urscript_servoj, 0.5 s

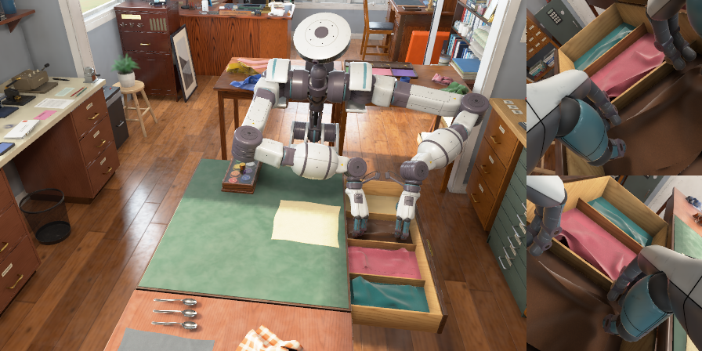R joints 115 10 -102 106 42 -82 97, 645 207 738, -3 0 -100, 99 11 -3, 24, tips 22 36 153, 30 80 155, 6 80 155. L joints 107 81 -95 123 46 -48 54, 630 378 735, -2 0 -100, -99 10 2, 24, tips 21 -36 153, 30 -80 155, 6 -80 155. Torso joints 325. Base. Camera 1984 13 1849, -83 -12 -55, -14 99 0
servoj([2.0140, 0.1747, -1.7779, 1.8456, 0.7377, -1.4352, 1.6936]) # right
rq_move(203) # right
set_thumb([0.022, 0.036, 0.153]) # right
set_index([0.030, 0.080, 0.155]) # right
set_middle([0.006, 0.080, 0.155]) # right
servoj([1.8663, 1.4135, -1.6575, 2.1477, 0.7965, -0.8346, 0.9367]) # left
rq_move(203) # left
set_thumb([0.021, -0.036, 0.153]) # left
set_index([0.030, -0.080, 0.155]) # left
set_middle([0.006, -0.080, 0.155]) # left
set_torso([0.325])
set_base([0.000, 0.000, 0.0000])

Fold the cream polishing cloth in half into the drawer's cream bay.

servoj([2.0491, 0.1763, -1.7544, 1.8738, 0.7627, -1.4692, 1.6926]) # right
rq_move(194) # right
set_thumb([0.022, 0.035, 0.153]) # right
set_index([0.030, 0.081, 0.155]) # right
set_middle([0.006, 0.081, 0.155]) # right
servoj([1.8931, 1.4371, -1.6230, 2.1726, 0.8538, -0.8659, 0.8993]) # left
rq_move(191) # left
set_thumb([0.021, -0.033, 0.153]) # left
set_index([0.030, -0.083, 0.155]) # left
set_middle([0.006, -0.083, 0.155]) # left
set_torso([0.326])
set_base([0.000, 0.000, 0.0001])
